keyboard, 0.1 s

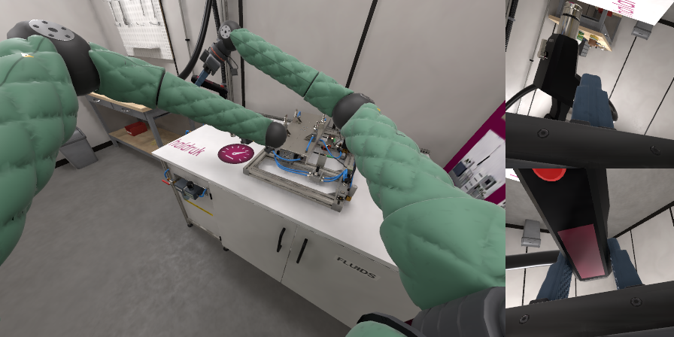R -224 158 769, -70 72 0, 10 11 -99, 40. L -55 323 663, -60 28 75, -74 14 -65, 0. Camera 601, 0 63 78, 100 0 0

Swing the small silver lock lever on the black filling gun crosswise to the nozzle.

R> r2 s2 x9 L> d12 r5 w17 i2 q1 j1
